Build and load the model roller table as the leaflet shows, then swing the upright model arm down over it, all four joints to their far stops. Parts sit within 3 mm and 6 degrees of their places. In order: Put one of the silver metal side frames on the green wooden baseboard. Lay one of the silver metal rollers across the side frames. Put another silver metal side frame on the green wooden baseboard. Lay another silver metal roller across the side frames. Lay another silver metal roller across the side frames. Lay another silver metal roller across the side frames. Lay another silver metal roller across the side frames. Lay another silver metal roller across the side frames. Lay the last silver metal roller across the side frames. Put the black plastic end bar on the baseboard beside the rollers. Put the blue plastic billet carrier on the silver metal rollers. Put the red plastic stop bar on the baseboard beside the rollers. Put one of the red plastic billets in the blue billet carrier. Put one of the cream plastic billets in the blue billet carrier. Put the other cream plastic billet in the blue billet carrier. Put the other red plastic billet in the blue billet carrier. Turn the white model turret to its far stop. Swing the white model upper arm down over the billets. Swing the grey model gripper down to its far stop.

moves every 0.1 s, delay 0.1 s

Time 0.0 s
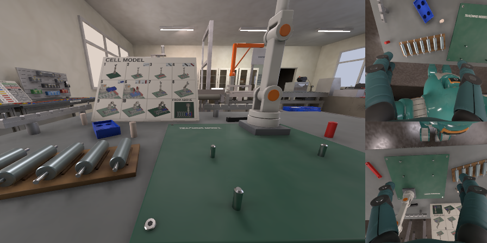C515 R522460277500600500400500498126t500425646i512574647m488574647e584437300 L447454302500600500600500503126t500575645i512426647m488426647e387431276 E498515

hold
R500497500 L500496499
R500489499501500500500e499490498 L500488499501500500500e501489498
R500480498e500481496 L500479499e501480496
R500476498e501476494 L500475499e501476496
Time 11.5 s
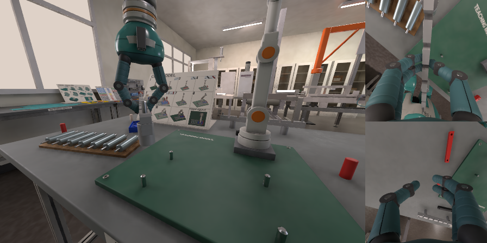C515 R597494281500600500400500498025t500478645i512521646m488521646e632440216 L477510317495600498595506532006t500512644i512489645m488489645e410444293 E498515

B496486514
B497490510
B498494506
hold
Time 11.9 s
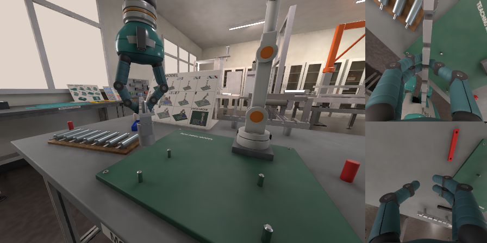C515 R597494281500600500400500498025t500478645i512521646m488521646e632440215 L477510317495600498595506532006t500512644i512489645m488489645e410444294 E498515

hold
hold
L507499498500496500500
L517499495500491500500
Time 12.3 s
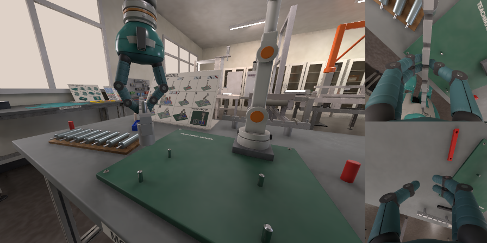C515 R597494281500600500400500498025t500478645i512521646m488521646e633440216 L477510317495600498594506533006t500512644i512489645m488489646e410444293 E498515

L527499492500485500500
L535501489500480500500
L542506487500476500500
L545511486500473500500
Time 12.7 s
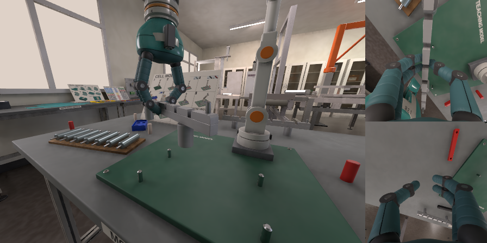C515 R597494281500600500400500498025t500478645i512521646m488521646e632440216 L490510313495600497583506555006t500512644i512489645m488489645e419443296 E498515

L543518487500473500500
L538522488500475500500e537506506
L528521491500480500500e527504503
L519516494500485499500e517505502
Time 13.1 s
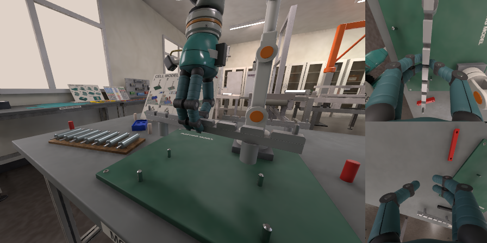C515 R597494281500600500400500498025t500478645i512521646m488521646e632440216 L507518308496600495557506582006t500512644i512489645m488489645e436445300 E498515

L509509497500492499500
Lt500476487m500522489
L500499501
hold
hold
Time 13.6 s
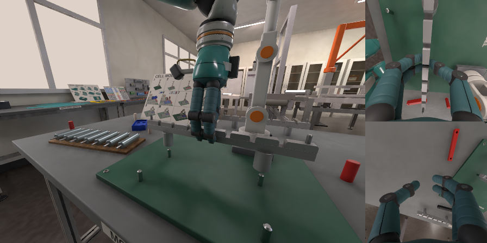C515 R597494281500600500400500498025t500478645i512521646m488521646e632440216 L511522307497600495548506587006t500512644i512489645m488489645e441447300 E498515

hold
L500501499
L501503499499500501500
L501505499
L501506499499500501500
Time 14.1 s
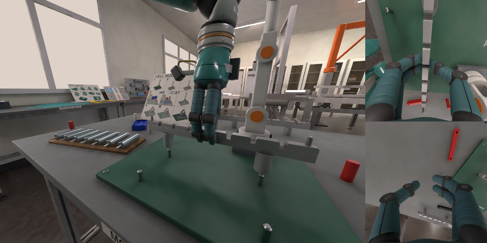C515 R597494281500600500400500498025t500478645i512521646m488521646e632440216 L511523307496600494548507587006t500512644i512489645m488489645e441448300 E498515

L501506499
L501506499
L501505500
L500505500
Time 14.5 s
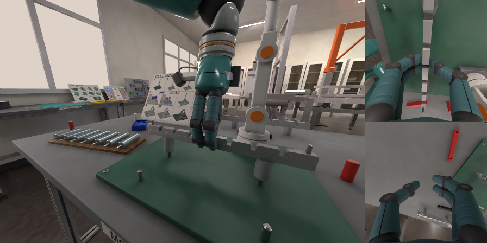C515 R597494281500600500400500498025t500478645i512521646m488521646e632440216 L512525306496600493548508587006t500512644i512489645m488489645e442449301 E498515

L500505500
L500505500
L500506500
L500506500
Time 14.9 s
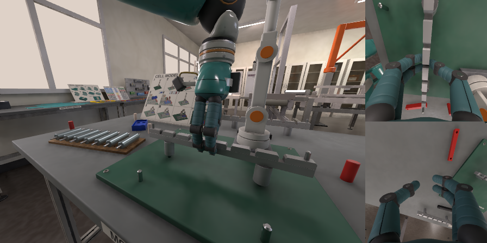C515 R597494281500600500400500498025t500478645i512521646m488521646e632440216 L512528306496600493548508587006t500512644i512489645m488489645e442450301 E498515

L500506499
L500504499
hold
hold
R499500506500504500500t500502500i500499500m500499500 L500502499t500486494i500512495m500513495
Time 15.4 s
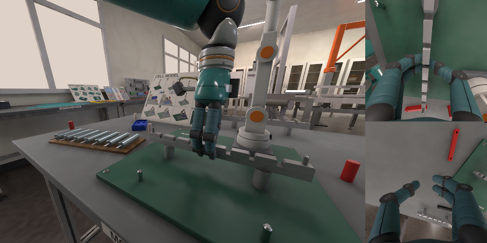C515 R597494281500600500400500498025t500478645i512521646m488521646e632440216 L512530306496600493548508587006t500512644i512489645m488489645e443451301 E498515

R498500514500508500500t500505498i500497499m500497499 L500503499t500499500i500501500m500501500
R496501525500515500500t500502500i500499500m500499500 L500502499t500501500i500499500m500499500
R494501535501522501500t500499500 L500500499t500502500i500497500m500497500
R492500545501527501500i500501501m500501501 L500495499t500503500i500496500m500496500
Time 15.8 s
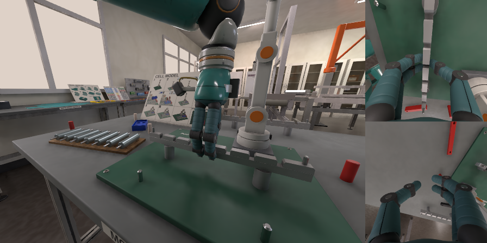C515 R596494287500600500401500510021t500481644i512519646m488519646e633441223 L512530306496600494548508587009t500514645i512488646m488488646e443452301 E498515

R490499550501531500500 L499488500t500504500i500494500m500494500
R489500553501532500500 L496480502500503500500t500506500m500494500
R489501553502532500500 L491476505500506499500t500506501i500495501m500495501
R489503552502533500500e486512548 L481476511500509499500t500503501m500496501
